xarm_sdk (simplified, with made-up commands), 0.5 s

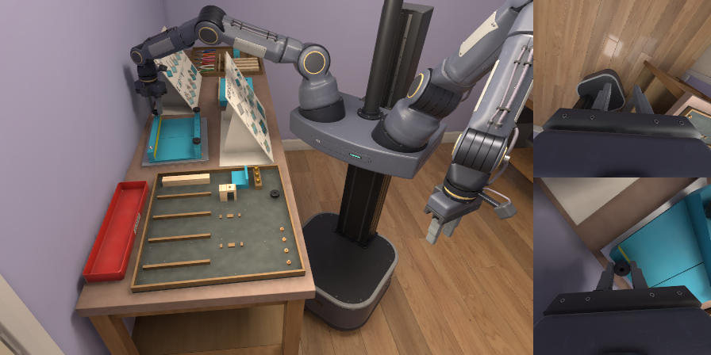R 355 -726 79, 0 0 -100, -32 95 0, 28. L 378 370 141, 0 0 -100, 91 -42 0, 39. Base. Camera 1025 400 713, -61 -50 -62, -64 77 0
right.set_servo_cartesian([354.8, -726.1, 79.4, -180.0, -0.2, -161.3])
right.set_gripper_position(218)
left.set_servo_cartesian([377.7, 369.7, 141.3, 179.9, -0.2, 65.4])
left.set_gripper_position(303)
base.move(0.0, 0.0, 0.0)

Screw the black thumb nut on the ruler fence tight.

right.set_servo_cartesian([356.4, -725.6, 79.1, -180.0, 0.2, -151.2])
right.set_gripper_position(334)
left.set_servo_cartesian([377.8, 369.9, 141.2, 179.9, -0.1, 65.5])
